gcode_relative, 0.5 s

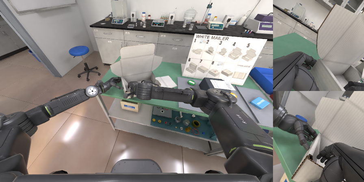R 517 38 836, 19 23 -95, 95 21 24, 55, tips 12 6 104, 18 74 105, 3 73 105, -11 73 102, -24 75 92. L 585 96 848, 9 -96 -28, -100 -9 0, 81, tips 13 9 102, 17 -81 106, 3 -89 105, -10 -90 102, -24 -88 86. Base. Head 0 48. Camera 132 1 1274, 67 0 -75, 0 -100 0

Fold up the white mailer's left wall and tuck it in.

T1 G91 G1 X-4.8 Y8.4 Z-4.5 A2.0 B2.4 C1.0 S52.6
T1 M100 (index) 0.1 -2.6 1.2
T2 G91 G1 X0.0 Y0.0 Z0.0 A0.0 B0.0 C0.0 S78.3
